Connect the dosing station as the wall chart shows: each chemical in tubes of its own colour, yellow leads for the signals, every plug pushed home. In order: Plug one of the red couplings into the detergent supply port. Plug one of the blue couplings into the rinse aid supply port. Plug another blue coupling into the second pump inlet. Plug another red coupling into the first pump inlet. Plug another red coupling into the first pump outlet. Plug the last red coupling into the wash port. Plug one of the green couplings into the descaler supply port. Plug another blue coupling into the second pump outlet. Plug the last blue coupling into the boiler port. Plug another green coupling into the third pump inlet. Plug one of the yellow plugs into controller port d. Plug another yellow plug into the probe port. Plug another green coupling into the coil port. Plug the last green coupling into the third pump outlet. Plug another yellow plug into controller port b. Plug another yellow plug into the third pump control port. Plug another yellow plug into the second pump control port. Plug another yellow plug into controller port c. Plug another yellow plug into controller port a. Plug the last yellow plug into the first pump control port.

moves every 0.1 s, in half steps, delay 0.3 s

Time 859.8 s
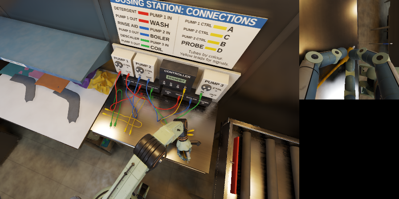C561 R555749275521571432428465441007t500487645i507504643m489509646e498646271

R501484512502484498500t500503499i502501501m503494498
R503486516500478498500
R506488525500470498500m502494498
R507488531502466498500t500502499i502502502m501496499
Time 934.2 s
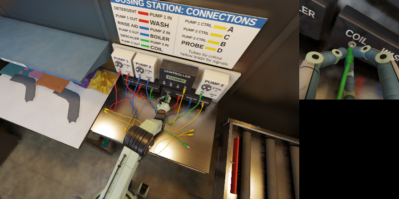C561 R528737383527524593595506470011t500488645i513507646m488507645e486650282

hold
hold
R500500502
hold
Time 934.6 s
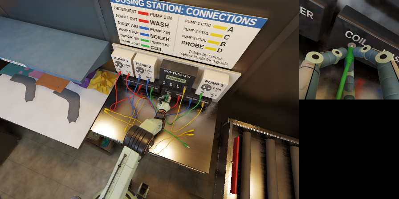C561 R528737384527524593595506470011t500488645i513507646m488507645e486651283

Rt500505498i494496497m507496497
R502500504t500511494i485491491m515491491
R501500506t500519489i476486483m524486483
R501500506t500521487i473485480m527485480
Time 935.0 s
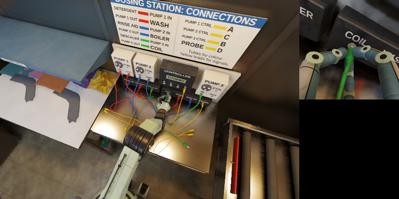C561 R528737385527524593595506470011t500488645i513508645m488507645e486651283

R501502506t500524485i471483477m530484476
R501502506t500526482i468481473m532482472
R501502506t500527481i467480471m534481470
R503502510
